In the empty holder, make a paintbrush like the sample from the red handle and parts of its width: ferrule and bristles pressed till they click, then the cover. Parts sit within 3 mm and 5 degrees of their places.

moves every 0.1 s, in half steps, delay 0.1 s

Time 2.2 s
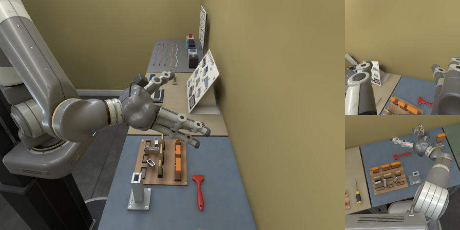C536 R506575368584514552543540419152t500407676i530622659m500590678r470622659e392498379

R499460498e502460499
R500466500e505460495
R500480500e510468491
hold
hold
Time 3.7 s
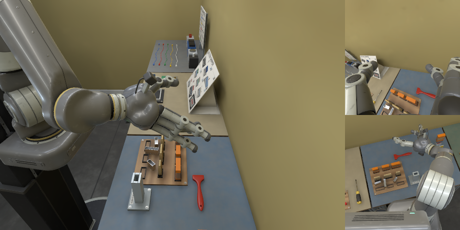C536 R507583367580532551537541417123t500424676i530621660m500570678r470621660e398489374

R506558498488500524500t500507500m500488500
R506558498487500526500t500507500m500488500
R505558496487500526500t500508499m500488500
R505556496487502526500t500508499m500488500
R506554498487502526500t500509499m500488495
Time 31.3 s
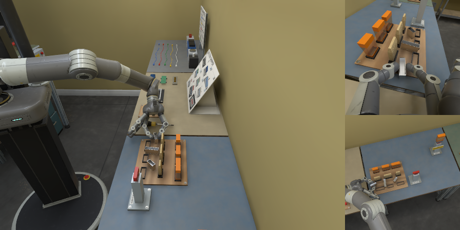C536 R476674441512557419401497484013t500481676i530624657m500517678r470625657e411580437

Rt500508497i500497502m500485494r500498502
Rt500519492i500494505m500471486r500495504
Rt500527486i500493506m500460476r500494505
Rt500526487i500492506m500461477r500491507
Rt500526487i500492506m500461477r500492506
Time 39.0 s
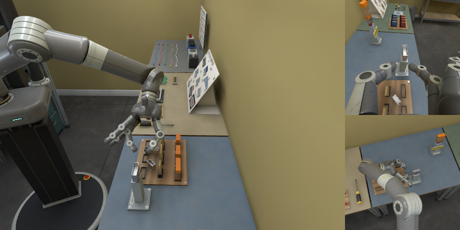C536 R472632379492557419400495506031t500472676i530618663m500526678r470622660e400545396

R499500496i500508493
R503504510t500503500i500503497m500497500r500501499
R512514551t500506498i500499500m500492498r500498502e516522527
R520524594499498498500t500503500i500500499m500498500r500499500e528536559
R524530618t500507498i500499501m500491497r500498502e533544582
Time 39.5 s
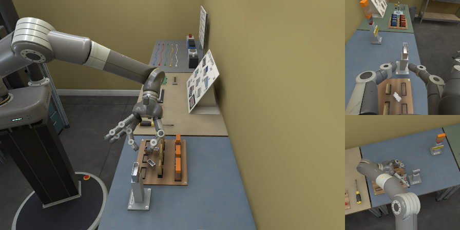C536 R474634385492558419400496506023t500475675i530623658m500522677r470625657e403549402

R524532620t500513496i500496504m500482494r500496504e529550590
R523532616t500502500i500500501m500497500r500502498e523558591
R525532613t500495502i500502498m500508504r500503497
R525534613501498498500i500503497m500512505
R523538608m500507502
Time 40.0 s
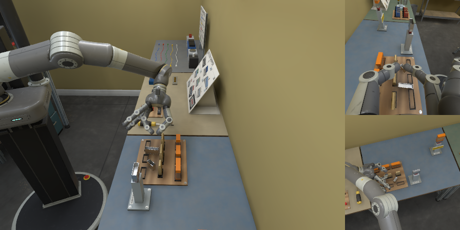C536 R482643418493558419400496506016t500479675i530623658m500518677r470623658e410566429

R517544586r500501499
R515548564t500499500
R510548528499498498500
R502544501
R502524491
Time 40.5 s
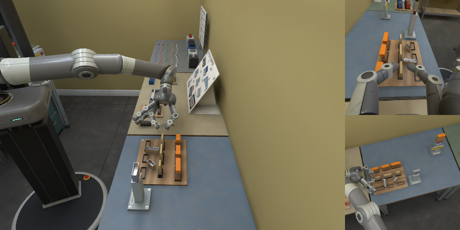C536 R486655435493558419400497506024t500475676i530624657m500522678r470624657e409585445

R501508496
hold
hold
hold
hold
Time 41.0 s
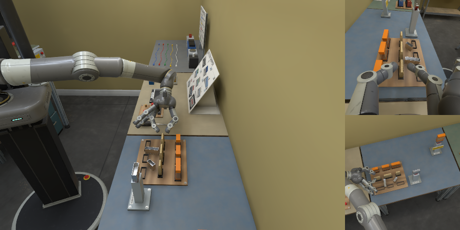C536 R486657434494558419400497505024t500475676i530624657m500522678r470624657e409585444

R498514494
R499528490
R501536487498500501500
R501534489
R500530492
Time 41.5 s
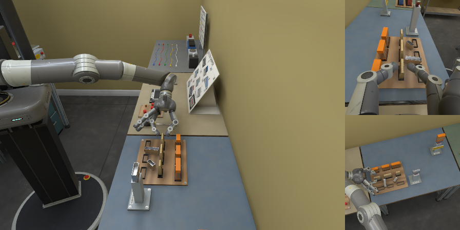C536 R486664432494557418400497505024t500475676i530625657m500522678r470624657e409590444

R498524492
R498514494
hold
R500500500
hold
Rt500504500m500496500
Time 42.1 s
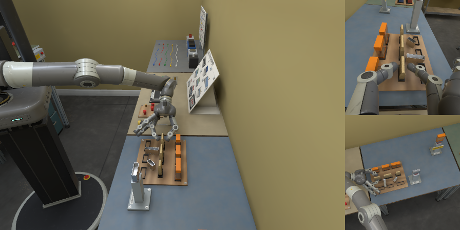C536 R486668431494557418400497505024t500475676i530625657m500522678r470624657e409592444

Rt500505500m500495500
Rt500505500m500495500
Rt500505500m500495500
Rt500505500m500495500
Rt500505500m500495500
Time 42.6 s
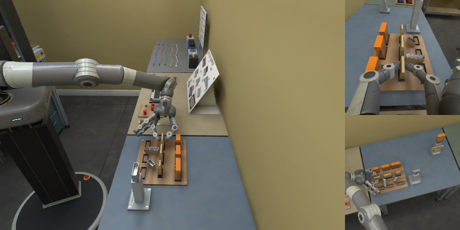C536 R486668431494557418400497505011t500482676i530625657m500516678r470624657e409592444

Rt500504498i500500501m500493497
Rt500514494i500495505m500477489r500495505
Rt500523488i500493506m500464479r500493506
Rt500526486i500491508m500461476r500493506
R500498500t500526486i500492507m500461476r500492506
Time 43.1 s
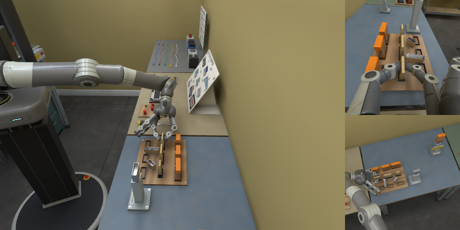C536 R486668431494557418400497505007t500484675i530619662m500514677r470620661e409592444

R500492500t500525487i500492506r500492506
R500482500i500493505r500492506
R500472500i500495503r500492505
R498460501r500492505
R498432499i500501499r500493504e505446480
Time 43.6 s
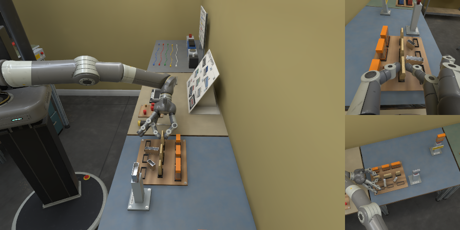C536 R486662431494557418400497505006t500484675i530604673m500514677r470607671e410587443

R498404494r500493504e503428474
R495392483e501416466
R491394467r500495502e497412457
R489406443e492410442
R483424422r500497501e489416428
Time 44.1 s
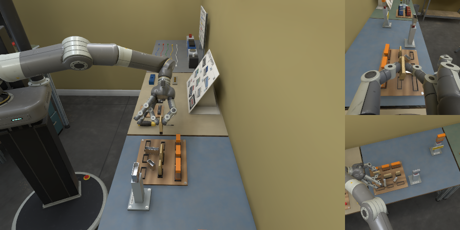C536 R485635424495557418400498504006t500484675i530602674m500514677r470598675e409563431

R478444404r500496501e484426417
R475460395e481438414
R474468391e477444417
R474470391e473452418
R477470392e470458421
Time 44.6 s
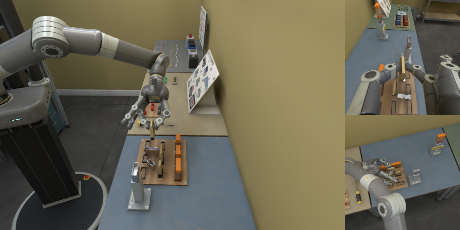C536 R477624396495557418400497505006t500484675i530602674m500514677r470594676e402545407

R477470392e467462426
R475472395e466466430
R477478401e466472435
R480486412e470480444
R482498426e477490454
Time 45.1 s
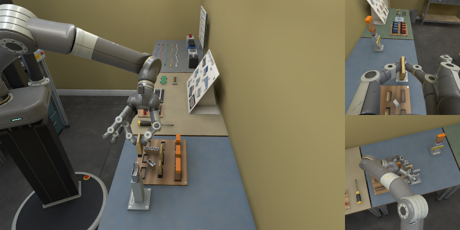C536 R471618368494557418400497505006t500484675i530602674m500514677r470594676e393536389

R487510445
R492520465
R496514485
R497506497
hold
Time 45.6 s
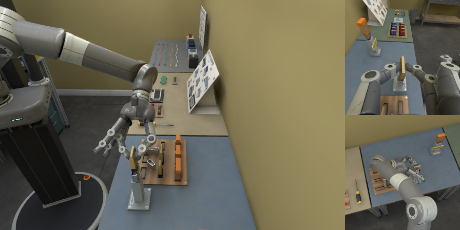C536 R469621360494557418400497505006t500484675i530602674m500514677r470594676e391537384

hold
hold
R501502498501502502500
R503506497501504504500
R503510497503504503500
R501510498503502503500
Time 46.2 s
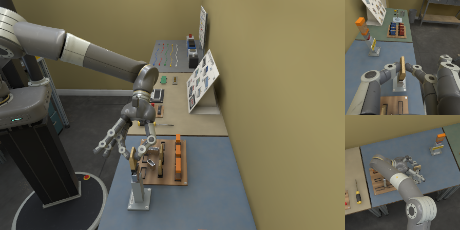C536 R469622359491558419400495507006t500484675i530602674m500514677r470594676e392539384

R499508498
R500508500
R501510502
R501510502
R500510500
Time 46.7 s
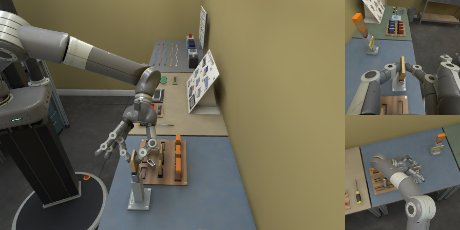C536 R469624359490559419400494508006t500484675i530602674m500514677r470594676e393540384

R499510498
R498510501
R498510501
R500510500
R500510500
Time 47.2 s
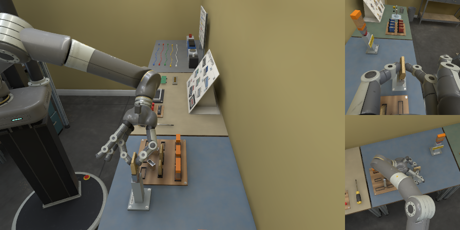C536 R469627359490558419400494508006t500484675i530602674m500514677r470594676e393541384

R498510501
R498512501e504512493
R498516501
R499520498
R498524501
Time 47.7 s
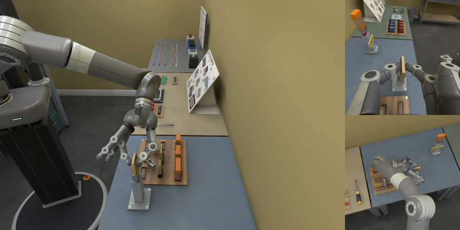C536 R469628359491558419400494507006t500485674i530602674m500514677r470594676e394543383

R498528501
R498530501
R502502499500500500500
R500502500502500501500
hold
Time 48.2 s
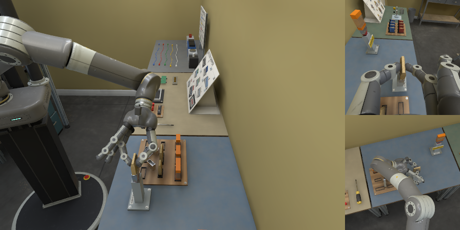C536 R469628360491557419400494507006t500485674i530602674m500514677r470594676e394542384

R499504498
hold
hold
R498504501t500521490m500465481
R498506501t500509497i500502499m500484494
R498506501502502501500t500499500i500501500m500500501
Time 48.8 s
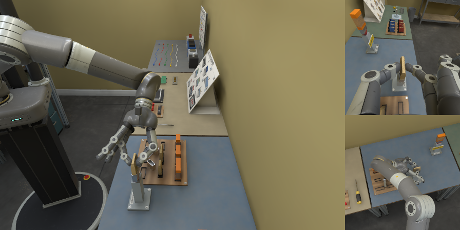C536 R469628359491558419400494507006t500485674i530602674m500514677r470594676e394542384

Rt500498500m500502500
R499506498500500500500t500497499m500503499
Rt500497499i500499500m500503499
Rt500488500i500509494m500511500r500512494
R499494502t500482501i500514491m500517500r500517491
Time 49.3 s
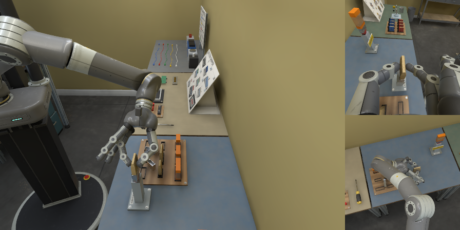C536 R469629359490558419400494508018t500479674i530603673m500520677r470596675e394543384

R498472517502500499500i500518487m500515501r500521488
R498446538r500515490
R489438567506500500500t500496501i500509492r500511492e487460526
R482444592512500499500i500505495m500501500r500509493e486458531
R485464606514500498500i500504497e492468538
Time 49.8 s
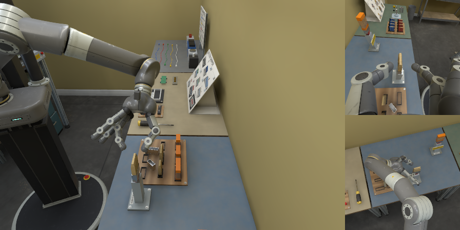C536 R467617373491563422400495507047t500464676i530622659m500534678r470620660e391534389

R495486609516500500500r500504497e507488542
R524518601517500502500e528522542
R554546585519500501500r500501499e546554539
R572568567518500499500e553578535
R580574557520500497500e553590533
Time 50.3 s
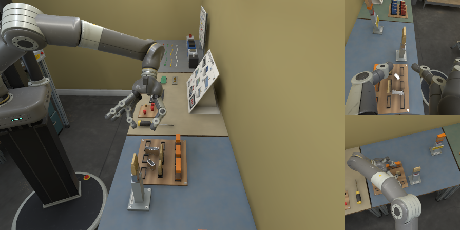C536 R477623398491574433400494506048t500464676i530625657m500534678r470624657e400542400

R580576551520498497500e549596534
R579574547518498497500
R571570541515498496500
R561564535514498496500
R551556528511498495500
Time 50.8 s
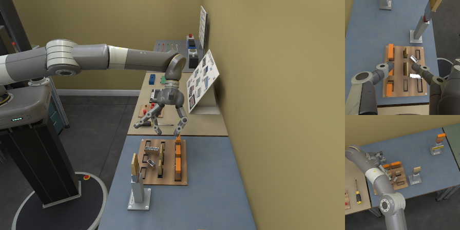C536 R495641410492583445400494506048t500464676i530625657m500534678r470625657e409564411

R540550518507498496500
R532546510505498496500
R526544505505498496500
R515544496
R508542490
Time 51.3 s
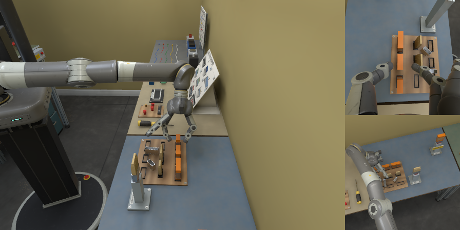C536 R504654414493587451400495505048t500464676i530625657m500534678r470625657e412585428

R505526488499498498500
hold
R502498499
hold
R500502500t500505500m500496500
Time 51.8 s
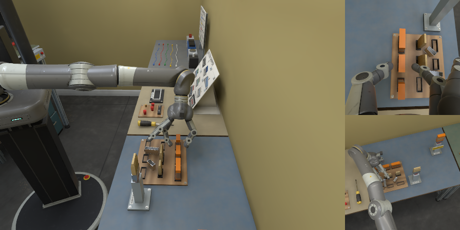C536 R505658412494587451400496504048t500464676i530625657m500534678r470625657e412589429

R500518494t500512500m500488500
R499532490498500499500t500512500m500488500
R499536490t500513500m500488500
R499530490t500506500m500496500
R500518494t500504498i500498501m500494498r500498502
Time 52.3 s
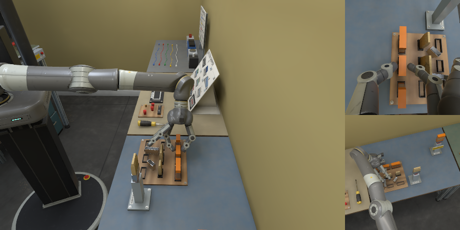C536 R505666410495586450400496504020t500478676i530625657m500521678r470625657e412593428

Rt500504500i500500499m500497500r500500501
Rt500505500i500501499m500496500
Rt500502499i500501500m500498499
Rt500504498i500497503m500492497r500497503
Rt500506497i500493506m500488495r500493506
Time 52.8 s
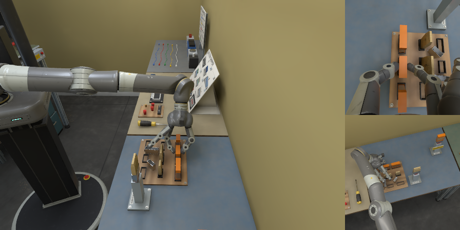C536 R505666410495586450400496504017t500480676i530624658m500519678r470623658e412594429

Ri500493506m500489496r500490508
Rt500507497i500492506m500489496r500491507
Rt500507498i500492506r500492506
Ri500492506r500492505
Ri500492505r500493505
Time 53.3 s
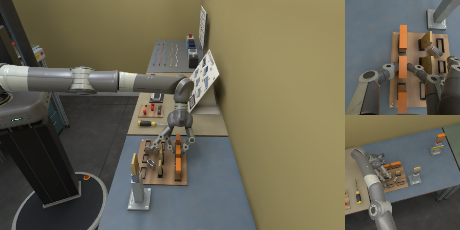C536 R505666410495586450400496504015t500480675i530612667m500519677r470611668e412594429

Ri500492505r500494504
R498492501i500492505r500495503
R498484501i500492505r500499500
R499472498r500499500
R499458498r500498501
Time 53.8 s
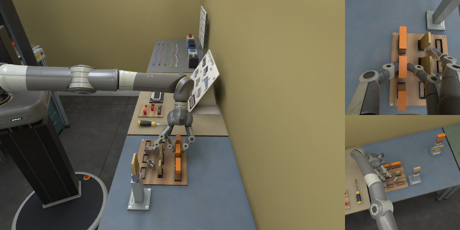C536 R505664410495586450400496504015t500480676i530601674m500519677r470604672e412591427

R498428501i500499500r500495502
R497396497
R490380486i500499500r500496502
R481382476i500497501r500495502
R469396457
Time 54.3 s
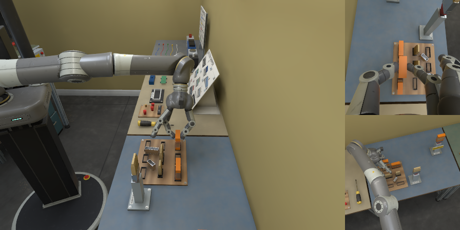C536 R503637407496586450400497503015t500480676i530598675m500519677r470598675e411570416

R459410441i500497501
R448422425
R441434414502500501500
R437442407
R437442405e442436416
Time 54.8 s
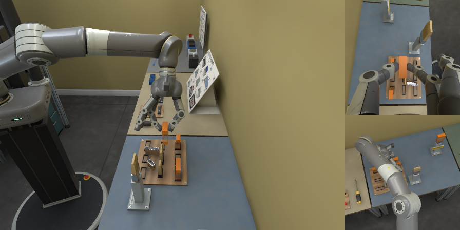C536 R491618390497586450400498503015t500480676i530595676m500519677r470595676e402549396

R437444407e440446423
R440450409e436450434
R444460416e442458445
R449472427e449468456
R462494444e463482464
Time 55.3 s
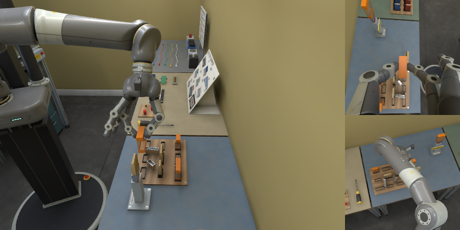C536 R472604364496587450400497503015t500480676i530595676m500519677r470595676e380531374

R474514459
R486516479
hold
hold
hold
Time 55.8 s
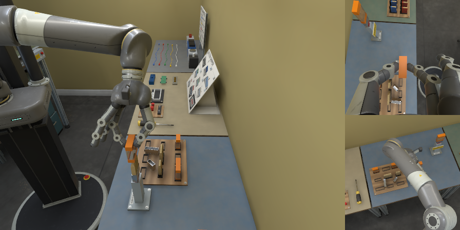C536 R469606359496587450400497503015t500480676i530595676m500519677r470595676e377530370

hold
R499500498
hold
R499500498
hold
hold
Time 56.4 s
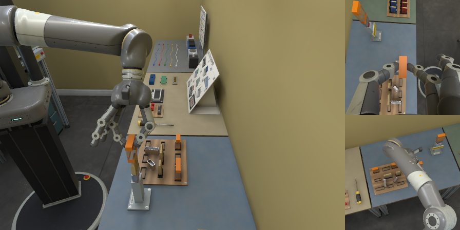C536 R469606359495587450400496503015t500480676i530595676m500519677r470595676e377530370

hold
R501504498501500504500
R503510497502500506500
R503524497
R500536500
R499542502
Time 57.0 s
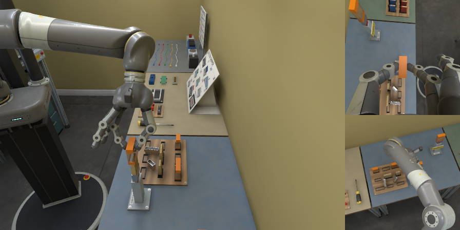C536 R469609358493587451400494503015t500480676i530595676m500519677r470595676e379532370

R499542502500500500500
R499540502e507522488
R498534501
R499524498
R498518501
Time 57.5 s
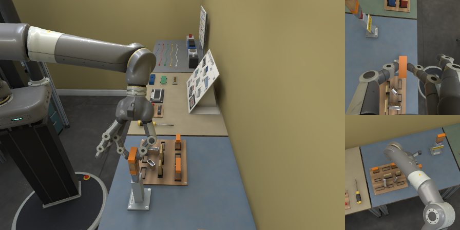C536 R469621359493587451400493503015t500480676i530595676m500519677r470595676e381538368

R498516501
R496516501
R497516503
R501512502
R501500504498500501500
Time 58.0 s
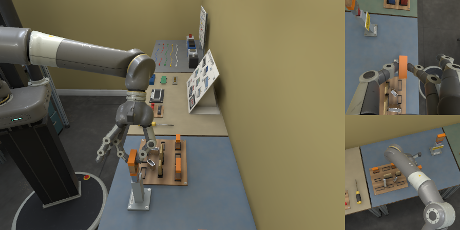C536 R469624359493587451400494503015t500480676i530595676m500518677r470595676e382539367

R500496506
R499498504498500501500
R500500500
hold
hold
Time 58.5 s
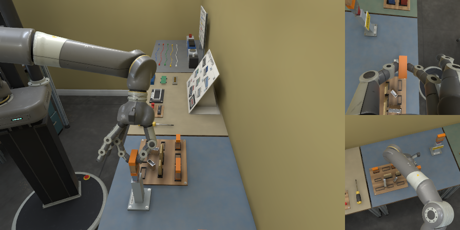C536 R469624360492586450400493504015t500480676i530595676m500518677r470595676e382538368

hold
hold
hold
R501500502
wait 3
R496498499499500498500
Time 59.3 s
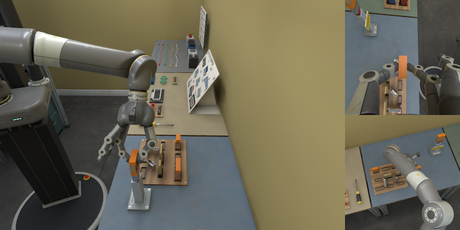C536 R469624360492586450400493504014t500480676i530595676m500518677r470595676e383539368

R491498498499500496500
hold
hold
hold
hold
